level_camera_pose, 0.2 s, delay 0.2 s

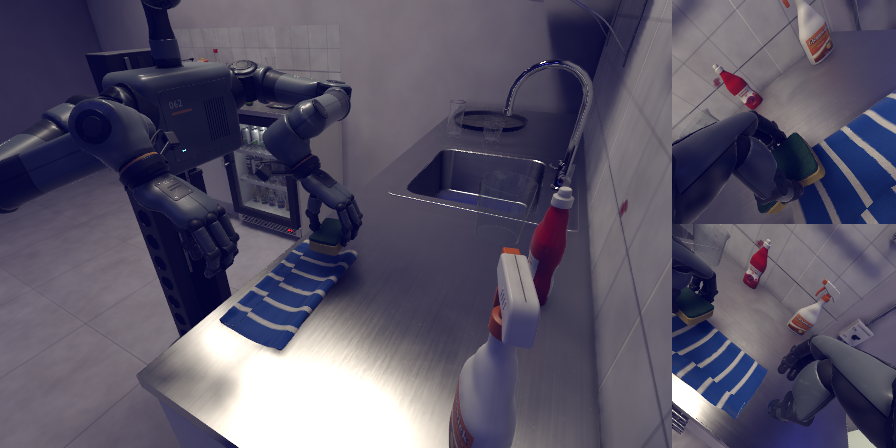R -207 311 446, 1 100 -1, 91 -2 -42, 40, tips 16 19 124, 26 75 124, 6 75 124, -15 75 121. L -20 396 631, 2 100 -1, -89 3 46, 50, tips 17 -11 124, 26 -77 125, 6 -77 125, -15 -73 122. Camera 475, -2 51 86, 100 3 0
R448578362501600499591498458040t500500500i500500500m500500500r500500500 L495599408502600499411503546050t500500500i500500500m500500500r500500500

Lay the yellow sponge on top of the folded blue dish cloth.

R448578362502600499591498458040i500499500r500499500 L482605392502600498412503548034t499495500i500503500m500501499r500502499
